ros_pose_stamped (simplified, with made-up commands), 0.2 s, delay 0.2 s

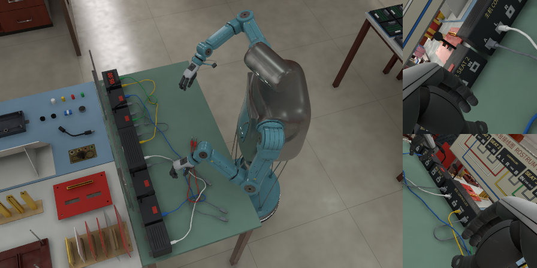R 423 -249 182, 19 23 -96, 62 73 30, 27, tips 16 26 124, 21 68 125, 4 68 125. L 439 238 88, 1 16 -99, -99 -13 -4, 26, tips 15 -26 124, 21 -67 125, 4 -67 125. Base. Camera 405 1097 1795, -3 -54 -84, -100 -1 4
right_pose: {position: {x: 0.4226, y: -0.2492, z: 0.1824}, orientation: {x: 0.339, y: 0.929, z: 0.141, w: 0.050}}
right_gripper: {position: 0.0271}
right_thumb: {thumb_x: 0.0158, thumb_y: 0.0261, thumb_z: 0.1242}
right_index: {index_x: 0.0211, index_y: 0.0682, index_z: 0.1253}
right_middle: {middle_x: 0.0039, middle_y: 0.0681, middle_z: 0.1254}
left_pose: {position: {x: 0.4393, y: 0.2378, z: 0.0882}, orientation: {x: -0.750, y: 0.656, z: 0.046, w: 0.064}}
left_gripper: {position: 0.0258}
left_thumb: {thumb_x: 0.0151, thumb_y: -0.0264, thumb_z: 0.1244}
left_index: {index_x: 0.0207, index_y: -0.0673, index_z: 0.1250}
left_middle: {middle_x: 0.0042, middle_y: -0.0671, middle_z: 0.1249}
base: {forward: 0.0000, left: 0.0000, turn_left: 0.000}

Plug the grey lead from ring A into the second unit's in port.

right_pose: {position: {x: 0.4225, y: -0.2494, z: 0.1826}, orientation: {x: 0.339, y: 0.929, z: 0.140, w: 0.050}}
right_gripper: {position: 0.0273}
right_thumb: {thumb_x: 0.0161, thumb_y: 0.0261, thumb_z: 0.1242}
right_index: {index_x: 0.0217, index_y: 0.0684, index_z: 0.1251}
right_middle: {middle_x: 0.0039, middle_y: 0.0683, middle_z: 0.1255}
left_pose: {position: {x: 0.3539, y: 0.2636, z: 0.0827}, orientation: {x: -0.883, y: 0.464, z: 0.049, w: 0.040}}
left_gripper: {position: 0.0262}
left_thumb: {thumb_x: 0.0155, thumb_y: -0.0261, thumb_z: 0.1241}
base: {forward: 0.0000, left: 0.0001, turn_left: 0.000}
